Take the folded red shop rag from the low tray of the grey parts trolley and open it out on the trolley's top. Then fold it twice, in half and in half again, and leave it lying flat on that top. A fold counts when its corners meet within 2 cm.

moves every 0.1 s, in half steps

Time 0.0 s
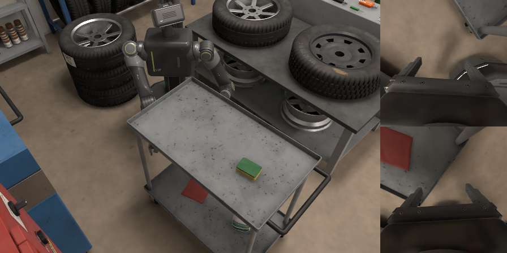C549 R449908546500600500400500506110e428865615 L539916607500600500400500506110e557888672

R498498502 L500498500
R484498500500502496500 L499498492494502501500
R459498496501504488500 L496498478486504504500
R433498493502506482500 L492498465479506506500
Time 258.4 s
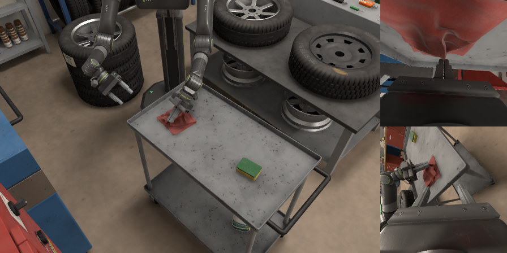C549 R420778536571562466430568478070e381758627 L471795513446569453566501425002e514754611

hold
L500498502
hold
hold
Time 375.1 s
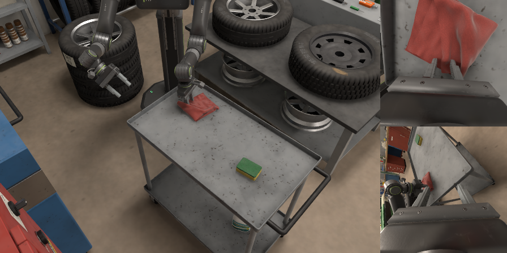C549 R419766536571562466430568478070e379756625 L495803552511599505449510415033e506760620

hold
L502500504
L502502504
hold
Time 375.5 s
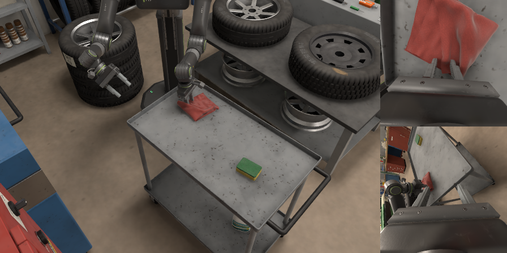C549 R419766536571562466430568478070e379756625 L495803552511599505449510415033e506760620

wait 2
L502502502500500500496
hold
L500502502502500500495
hold
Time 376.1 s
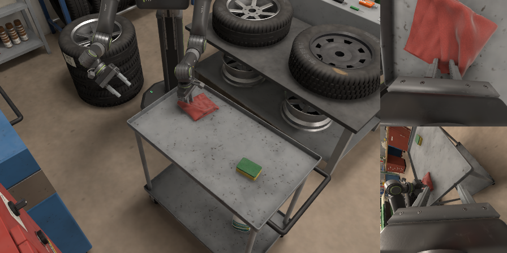C549 R419766536571562466430568478070e379756625 L495803552511599505449510415027e506760620

L502502504500500500500
hold
L500502502500500500497
L500504500
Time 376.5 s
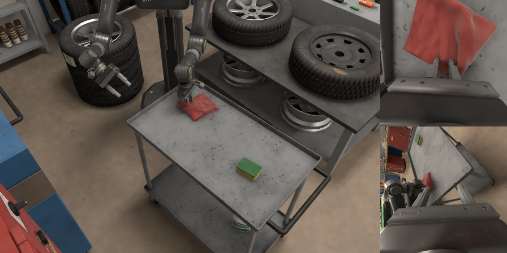C549 R419766536571562466430568478070e379756625 L495803552511599504449509415024e506760620

L500504500500500500495
L500502500
L500502500502500500497
L500502498
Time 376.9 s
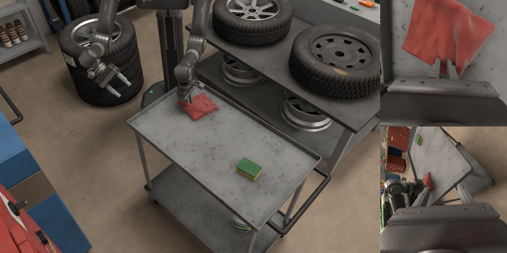C549 R419766536571562466430568478070e379756625 L495803551511599505449510415016e506759619

L500502498500500500495
L500504498
L500502500500500500497
L500502500
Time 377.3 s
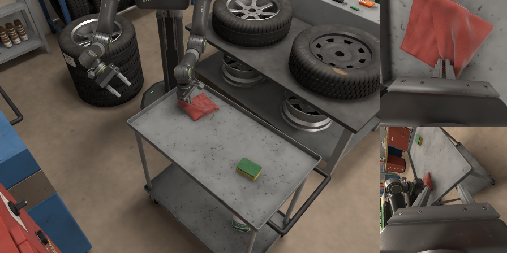C549 R419766536571562466430568478070e379756625 L494803550511599505449510415007e506759618

L500502498500500500497
L500502498
L500504498
L498502498
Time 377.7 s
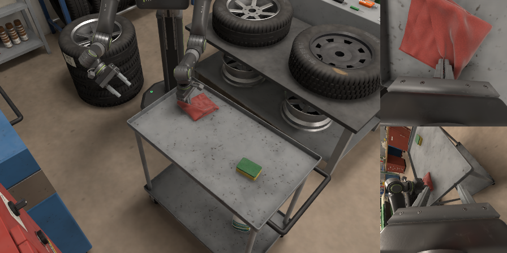C549 R419766536571562466430568478070e379756625 L494804549511599505449510415002e506758617

hold
L500504498
hold
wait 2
L502502502
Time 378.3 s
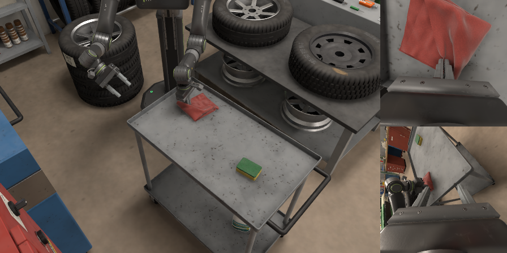C549 R419766536571562466430568478070e379755625 L493803549511599505449510415002e505757617

L502498504
L505492506
L507486507
L509482507
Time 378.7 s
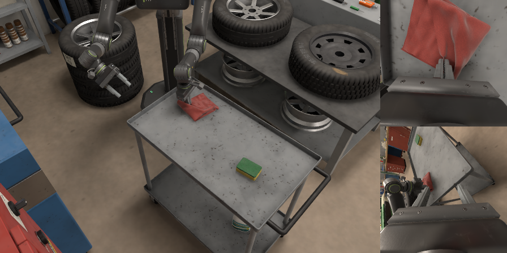C549 R419766536571562466430568478070e379756625 L494802549511599505449510415002e506758617

L507482507
L505486508
L502492504
L502496502
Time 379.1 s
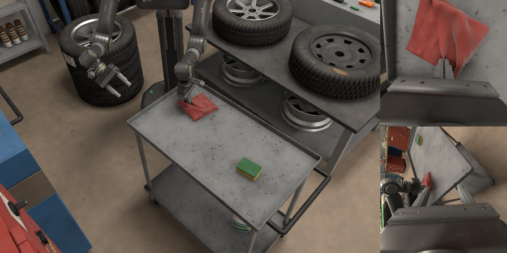C549 R419766536571562466430568478070e379756625 L495799550511599505449509415002e506758618

hold
hold
L507496505496504502500
L513492511491510505500
L520488514487514508500
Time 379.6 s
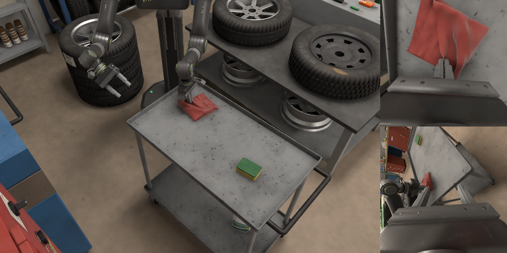C549 R419766536571562466430568478070e379756625 L496799551509600501445506416002e507760620

L524486515485518510500
L526492515485522512500
L528496515485524514500
L528500513485526514500
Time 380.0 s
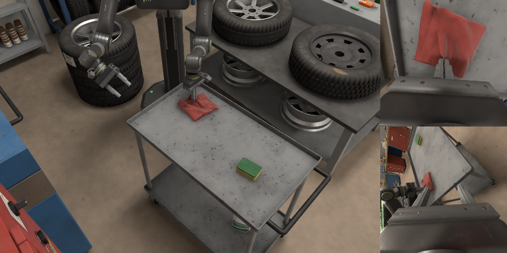C549 R419766536571562466430568478070e379756625 L501797553501600490435493425002e515766628

L528504513487526511500
L528506513489524511500
L526508513491524511500
L521510512493520511500
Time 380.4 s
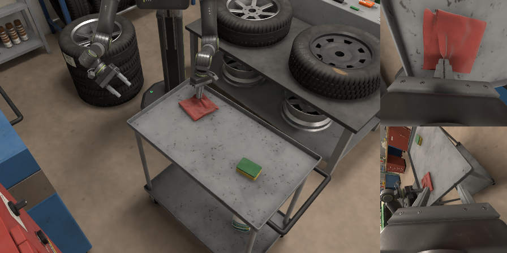C549 R419766536571562466430568478070e379755625 L507798556489598482422480440002e525769635

L517508508495514509500
hold
L502500502
L498500502500500500500
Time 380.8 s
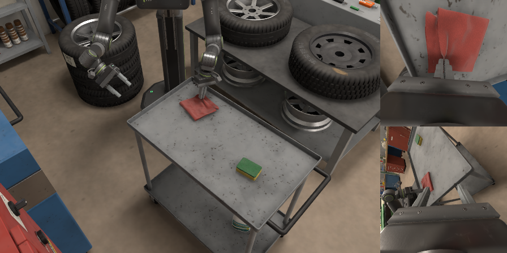C549 R420766536571562466430568478070e379755625 L510799557483597481419475448002e530769637

hold
L500498502
hold
L502500502
L502500504502502496500
L505502506505502491500
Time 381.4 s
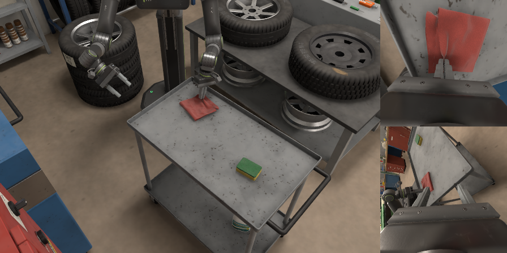C549 R420766536571562466430568478070e379755625 L510800557484597481418476448002e529769637

L505502508507500489500
L505502508507500489500
L507504505507500489500
L507504505507500489500
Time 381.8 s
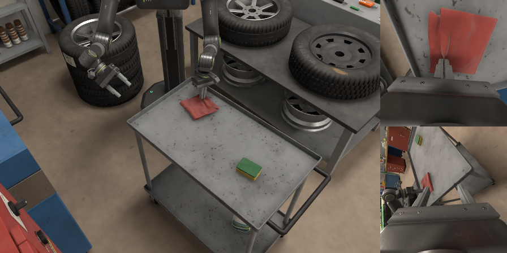C549 R419766536571562466430568478070e379755625 L511801558492599486416486447002e526769635

L505502508505500491500
L505500506503500494523
hold
L502500502
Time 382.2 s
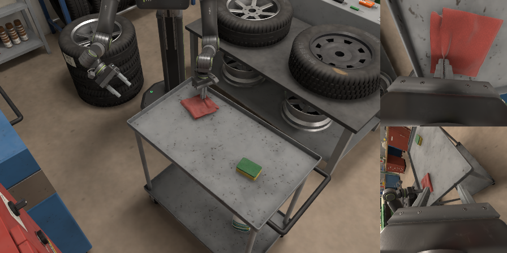C549 R419766536571562466430568478070e379756625 L512801559496599490416491447002e525769634

L504498504
L507498505
L507498505
L507498507
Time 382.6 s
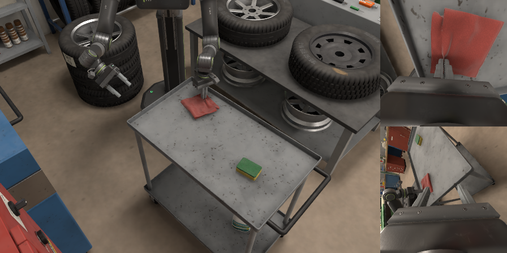C549 R419766536571562466430568478070e379756625 L513801560497599489416491447005e526769634

L507498507
L505494506
L504484504
L504474504
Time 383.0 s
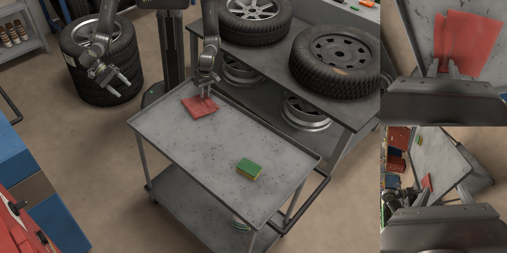C549 R419766536571562466430568478070e379756625 L514800560497599490416491447025e527769635

L503466506
L501460494498498502524
L499454470496492502500
L495456452494488505540
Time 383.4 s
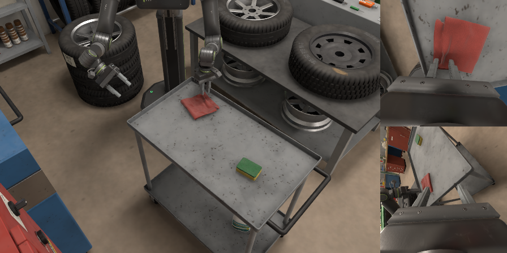C549 R419766536571562466430568478070e379755625 L515791558496599488417490445029e529767630

L491460441493484507540
L492462443493484507540
L495468452494488505540
L496478468496492502528
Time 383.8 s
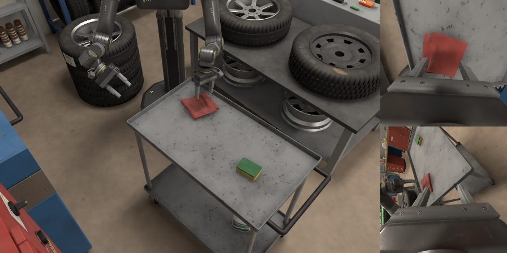C549 R419766536571562466430568478070e379756625 L513784546493598483424484437080e529760620

L499490488
hold
hold
hold
L499502508500502500460
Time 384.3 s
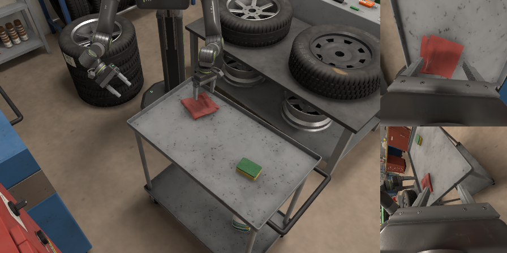C549 R419766536571562466430568478070e379756625 L513782543493598482426483435101e529759618

L500506514502504500460
L500510520504506498460
L501514524504508498500
L501514526504508498500
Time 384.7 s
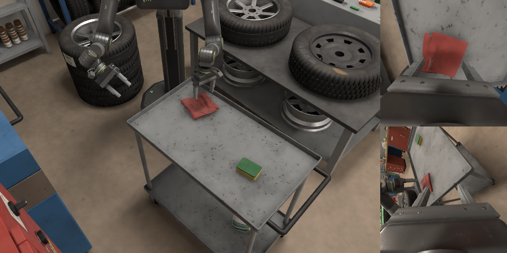C549 R419766536571562466430568478070e379756625 L513785547493599485423485438089e529761621

L503512526504508498460
L503514526504508498460
L501514526504508498460
L501514526504508498460
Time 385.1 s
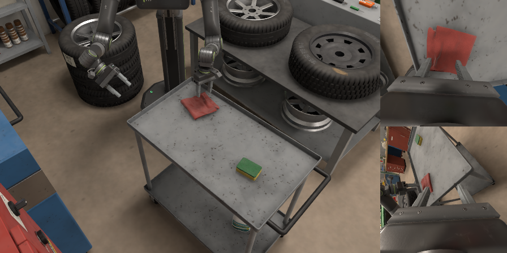C549 R419766536571562466430568478070e379756625 L513788552494599488419488443061e528764625

L501514526504508498460
L501514526504506498460
L501514526504506498464
L503514526504508498500
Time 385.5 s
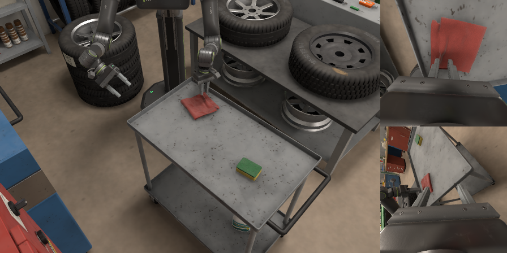C549 R419766536571562466430568478070e379756625 L513792558496599491415491447021e527766629

L503514526506508497500
L501514524506508497500
L500512522504506498500
L502516514502504500500
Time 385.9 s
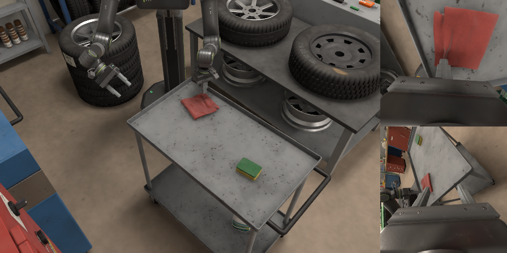C549 R419766536571562466430568478070e379755625 L514795562497600494413495452000e526768633

L501518506
L500514502
L500512502
L498510500
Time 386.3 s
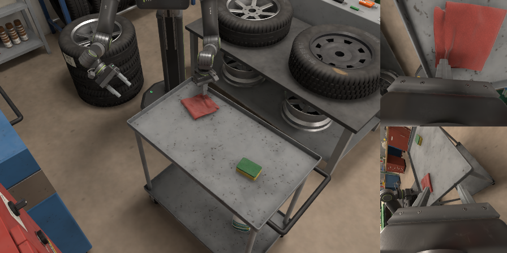C549 R419766536571562466430568478070e379755625 L514799563497600495412495453000e526769634

L496508498
L494506499
L494506499
L496506498
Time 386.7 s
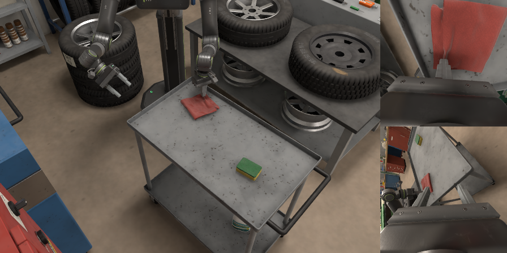C549 R419766536571562466430568478070e379755625 L513801563497600495412495453000e525769634

L496508498
L496508498
L496506500
hold
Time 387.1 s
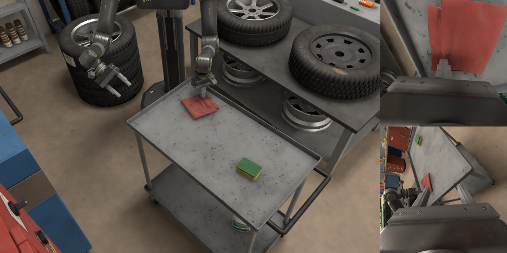C549 R419766536571562466430568478070e379756625 L512803562497600495412495453000e524769634

L498500502
hold
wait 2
L500500502
L500502502
